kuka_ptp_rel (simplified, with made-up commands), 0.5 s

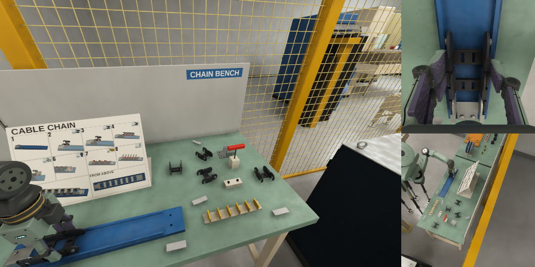R joints -101 104 79 118 73 93 -104, 547 262 44, 1 0 -100, -100 10 -1, 55. Torso joints 610. Base. Head -20 31. Camera 240 -31 503, 80 -29 -52, -34 -94 0

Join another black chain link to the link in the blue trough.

PTP_REL {A1 0.10, A2 0.10, A3 0.05, A4 -0.12, A5 -0.12, A6 0.17, A7 0.05}
GRIP(70.2)
